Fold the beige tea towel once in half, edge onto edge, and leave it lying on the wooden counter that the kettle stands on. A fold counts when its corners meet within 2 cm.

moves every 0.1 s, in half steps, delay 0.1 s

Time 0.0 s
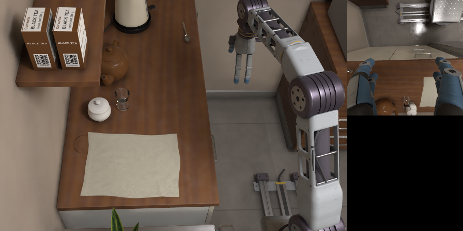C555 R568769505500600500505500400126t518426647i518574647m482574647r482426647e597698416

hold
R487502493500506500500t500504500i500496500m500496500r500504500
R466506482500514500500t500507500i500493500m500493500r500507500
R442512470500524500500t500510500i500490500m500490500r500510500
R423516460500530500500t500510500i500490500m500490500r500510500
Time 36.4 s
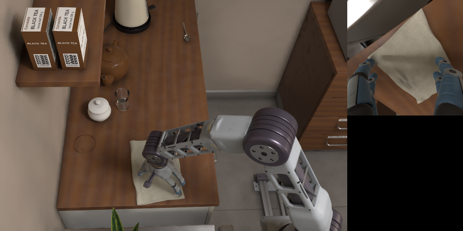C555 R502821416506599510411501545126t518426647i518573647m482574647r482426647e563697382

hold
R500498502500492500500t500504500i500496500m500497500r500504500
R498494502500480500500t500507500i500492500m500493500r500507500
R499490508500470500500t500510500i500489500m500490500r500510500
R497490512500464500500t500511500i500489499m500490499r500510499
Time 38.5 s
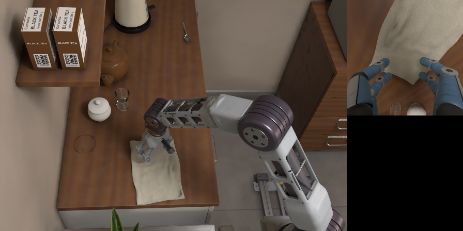C555 R494818444493599509427501432064t519459647i518540647m482540646r482461647e563701395

R498510514500472500500i500501500
R497514510500476500500r500499500
R499522506500486500500
R500528502
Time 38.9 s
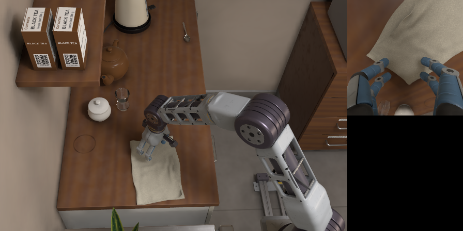C555 R493820447491599507443501418068t519458647i518542647m482542646r482459646e562703398

R500526498
R500522500
R500518500
R500514500
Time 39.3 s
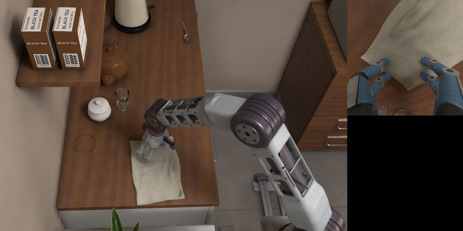C555 R493825448491599507445501417068t519458647i518542647m482542646r482458646e560705399

R500508500
hold
hold
R503506506t500497500i500504500m500503500r500496500
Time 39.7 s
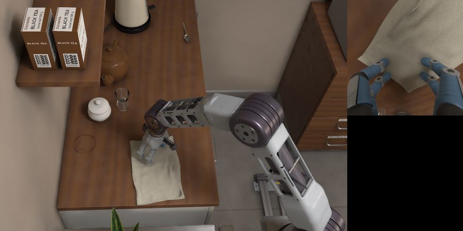C555 R493827448491599507445500417068t519458647i518542646m482542646r482458646e559706400

R507506509t500493500i500509500m500507500r500493500
R509506511t500490500i500513500m500510500r500490500
R510504513t500486499i500516500m500512500r500489500
R507504511t500483499i500518500m500512500r500488500
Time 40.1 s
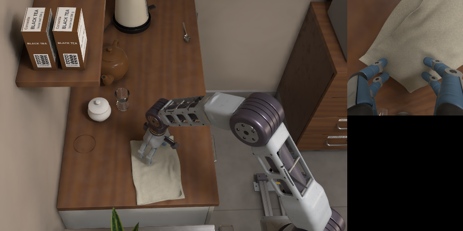C555 R494827449490599507445500417080t519453647i518549646m482547646r482453647e560706401

R507504511t500485499i500520499m500512500r500488500
R507504511t500490500i500520498m500512500r500488500
R507504511t500491500i500519497m500511500r500488500
R507502511t500488500i500517496m500511500r500488500
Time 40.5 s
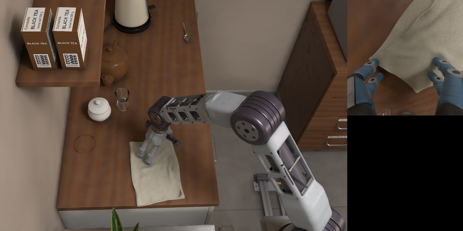C555 R496827452491599507445500417118t519435646i518570646m482562647r482438647e560706402

R509502511t500491499i500511496m500508500
R507502509t500495499i500497502
R503500506t499500500i500489505r500499500
R500492502t500501501i500490504
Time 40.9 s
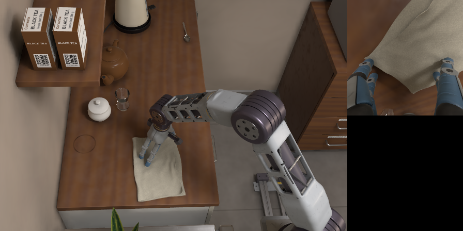C555 R497827454491599507445501417126t519425646i518584643m482574646r482426647e561707403

R502484502t500502501i500492501
R500474500i500495499
R500466500i500500497
R500476500i500503498
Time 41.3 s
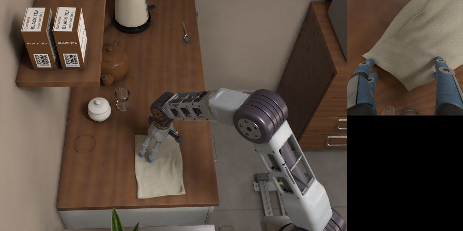C555 R498824454491599507445501417126t518426646i518570649m482574647r482426647e562705402

hold
Ri500502500
hold
R500498500500502500500t500502500i500498500m500498500r500502500
R500496498500510500500t500506500i500494500m500495500r500505500
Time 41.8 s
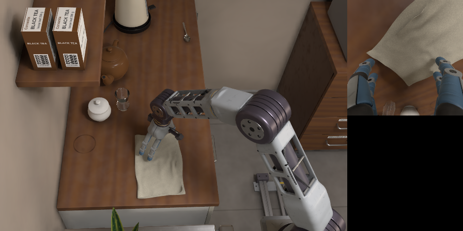C555 R498821454491599507445501417126t518426646i518574646m482574647r482426647e563704401

R500494496500518500500t500509500i500491500m500492500r500508500
R501494492500526500500t500510500i500490500m500490500r500510500
R503492488500532500500t500510500i500489500m500489500r500510500
R504490483500536500500t500507500i500489500m500489500r500511500
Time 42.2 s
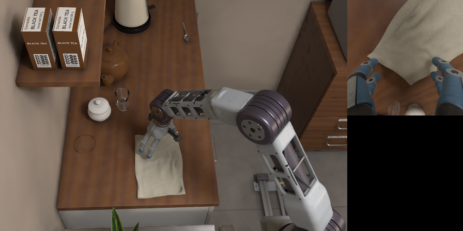C555 R498820454492599508435501424113t518435647i518565647m482566647r482434647e563703400

R505492477500536500500t500506500i500489500m500489500r500511500
R505492473500534500500t500505500i500489500m500489500r500511500
R505492469500534500500t500506500i500489500m500489500r500511500
R508494467500536500500t500507500i500495500m500496500r500504500
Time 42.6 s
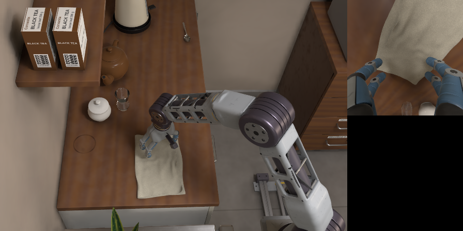C555 R499818449494599510417501444091t518444647i518552647m482552647r482447647e564701397

R508496465500536500500t500508500i500496500m500496500r500504500
R508496463500536500500t500503500i500499500m500499500r500501500
R508498461500536500500t500504500i500486499m500486499r500514499
R510498461498536500500t500498500i500499500m500499500r500501500
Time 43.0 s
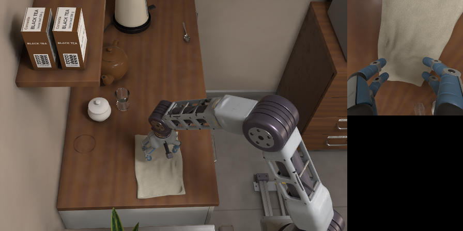C555 R501817442497599512405501468077t518452647i518546647m482546647r482453647e566698392

R508498461498534500500t500502500m500500499r500500499
R510500461500534500500t500503500m500505500r500495500
R508502461500536500500r500498500
R508502465500536500500
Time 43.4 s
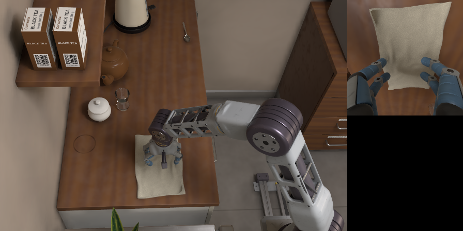C555 R503817433500599512400501494074t518454647i518543647m482543646r482456646e567696388

R506504467500536500500
R507506469500536500500
R507508473498534500500
R505506477498532500500
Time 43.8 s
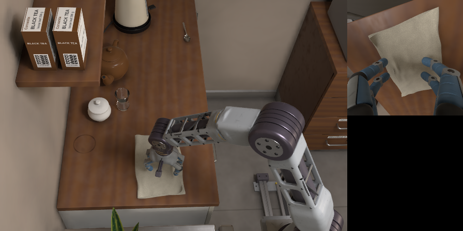C555 R504817426503599512402501522072t518456647i518544647m482544646r482456647e567695384

R504508481500530500500
R502512486500526500500
R501516492500522500500
R500520496500514500500
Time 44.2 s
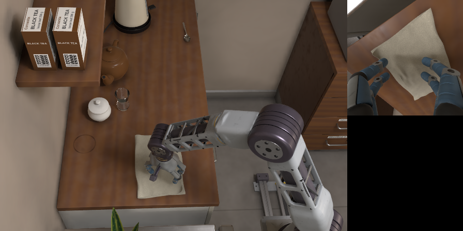C555 R505819421506599510410501543072t518456647i518544647m482544646r482456647e566695383

R500526498
R500526500
R500522500
R500518500
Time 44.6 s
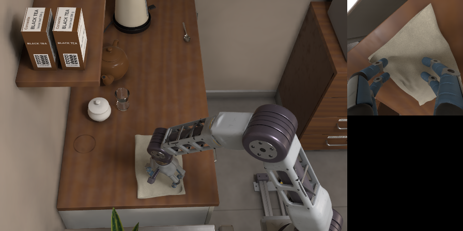C555 R506824421507599510412501548072t518456647i518544647m482544646r482456647e563697384

R500514500
R500508500
hold
hold
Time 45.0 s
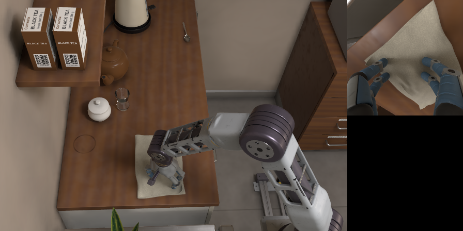C555 R505827421506599510412500548073t518455647i518544646m482544646r482456647e562698385

R506506497t500499500i500501500m500501500r500499500
R511506495t500496500i500505500m500504500r500496500
R513506492t500490500i500509500m500508500r500492500
R513506492t500485499i500513500m500510500r500490500
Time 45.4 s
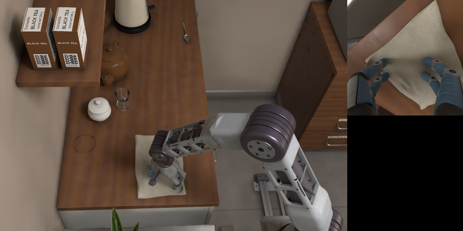C555 R507827420506599510412500548077t518455647i518548646m482546647r482454647e563698385

R515506492t500481499i500516500m500512500r500489500
R515506492t500479498i500519499m500512500r500488500
R513504492t500479497i500521498m500512500r500488500
R511504493t500482496i500522497m500512500r500488500
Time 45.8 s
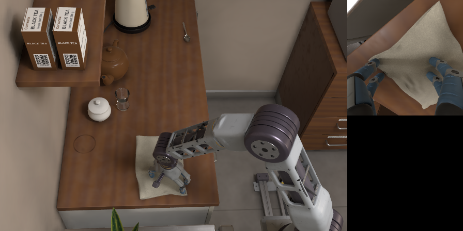C555 R510827419506599510412500548112t518435646i518562647m482560647r482440647e564696384

R511504493t500489498i500521495m500511500r500489500
R511500495t500499502i500514496m500508500r500492500
R508492497t500504504i500503500
R502484498t500505503i500491504r500498500
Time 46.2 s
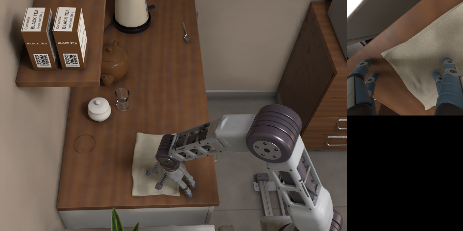C555 R512827418506599510412501548126t518421644i518587641m482573647r482427647e565696383

R500472500i500487505
R500466500
R500474500t500501500i500496501
hold
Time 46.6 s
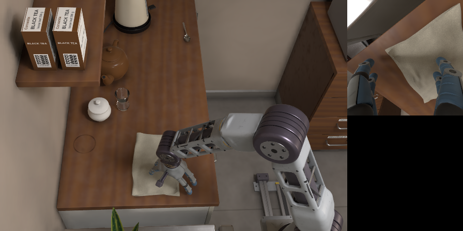C555 R512821417506599510412501548126t518425646i518575646m482574647r482426647e569694382

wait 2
Rt500503500i500496500m500497500r500504500
R500498500498502500500t500507500i500493500m500493500r500507500
R500496500498504500500t500510500i500490500m500490500r500510500
R500496500498506500500t500511500i500489500m500490500r500510500
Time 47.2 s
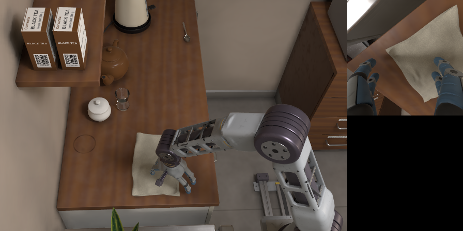C555 R512821417506599509413501549122t518431647i518569647m482569647r482431647e569693381

R500498498t500509500i500489500m500490500r500511500
R502498498500504502500t500507500i500489500m500489500r500510500
R502498498498504502500t500505500i500489500m500489500r500510500
R500498498498504502500t500505500i500489500m500489500r500510500
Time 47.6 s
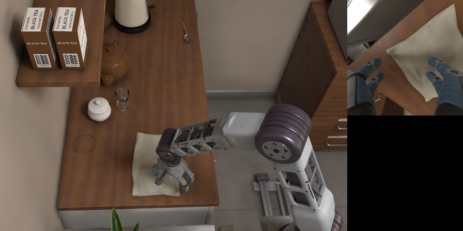C555 R512820417506599508415501552097t518443647i518556647m482556647r482444647e570693381

R500498498500504500500t500506500i500488500m500489500r500511500
R500498496500504500500t500507500i500488500m500489500r500511500
R500500496498506502500t500508500i500488500m500489500r500511500
Rt500509500i500488500m500489500r500511500
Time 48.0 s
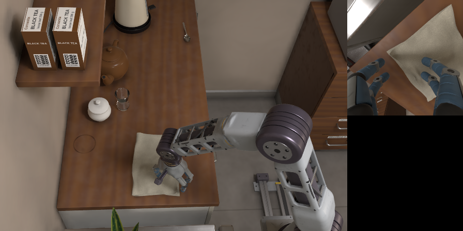C555 R512820416506600507416501555076t518450647i518542647m482543647r482456647e570693381

R502500498498504500500t500509500i500488500m500488500r500511500
R500500496498504500500t500509500i500488500m500488500r500512500
R500502496500504502500t500509500i500488500m500488500r500512500
R502502498500504502500t500509500i500488500m500488500r500512500
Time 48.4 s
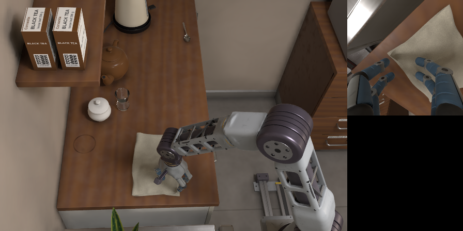C555 R512820416505600506418501557051t518461647i518528647m482530647r482469647e571693381

R502502498498504500500t500510500i500494500m500492500r500512500
R502504498498504500500t500511500i500494500m500494500r500506500
R502504498498504500500t500511500m500495500r500505500
R502504498498506502500t500511500
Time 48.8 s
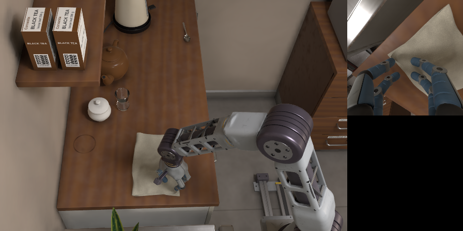C555 R512820415504600505420500560030t518473647i518519647m482520647r482481647e571692381

R502506498t500507498i500488496m500488496r500513496
R504508498500504500500t500501500i500499500m500499500r500501500
R506514495t500502500m500501500r500499500
R507518491
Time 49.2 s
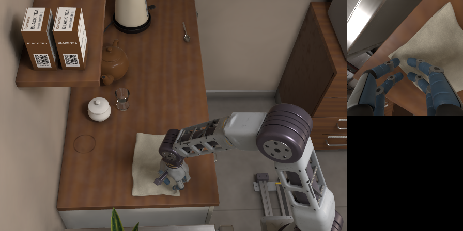C555 R513822415504600505422500563016t518481646i518513645m482513646r482487646e570693382

R509518491
R511516491
R511514491
R509510493
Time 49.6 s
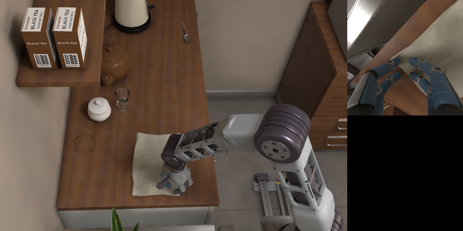C555 R515826413504600505422500563017t518483647i518516647m482516647r482483647e570693382

R508506495
R506506495
R504506496
R502508498
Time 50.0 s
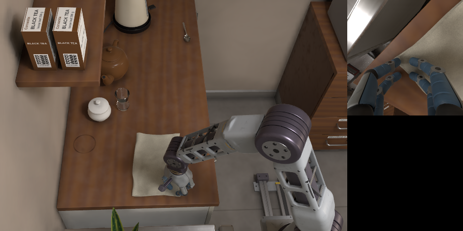C555 R516827412504600505422500563016t518484646i518517647m482517647r482483647e570693381

hold
R502508500t500498501i500501500
hold
hold
Rt500497501
hold
Rt500496502
Ri500501501
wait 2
R502500498t501495502
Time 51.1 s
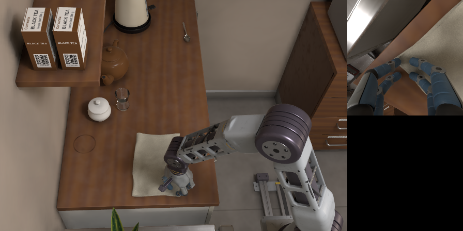C555 R517827411504600504422500563017t518484646i518517646m482517647r482483647e570693381

R504490498i500501502
R504476498500500500500i500500501
R504464498t499500500i500499500
R506458495t499502499i500499499
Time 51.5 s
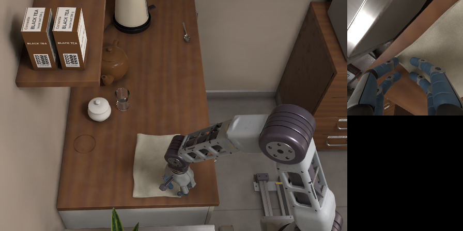C555 R517823411504600504422500563022t519480648i518518648m482517647r482483647e572692380

R505460493t499503499
R504474496
hold
hold
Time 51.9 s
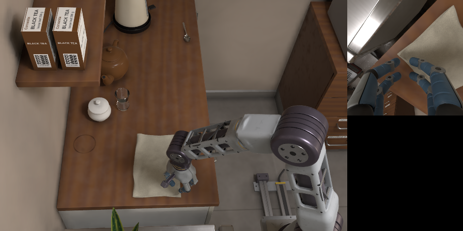C555 R518817410503600504422500563019t518482647i518517647m482517647r482483647e577689377

hold
R504478504t500497500i500503500m500503500r500497500
R509456505t500494500i500506500m500507500r500494500
R515436510t500491500i500509500m500510500r500490500
R522430518t500490500i500511500m500512500r500489500
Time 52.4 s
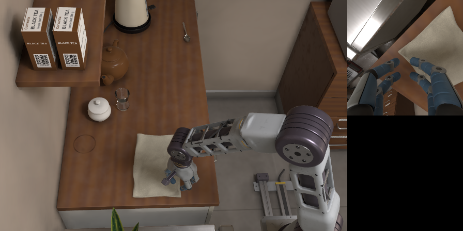C555 R519812411503600504422500563023t518480647i518519647m482519647r482481647e581687376

R533430524t500489499i500512500m500512500r500488500
R539438528t500489500i500512500m500512500r500488500
R543450527t500488500i500512500m500512500r500488500
R541464526t500488500i500512500m500512500r500488500
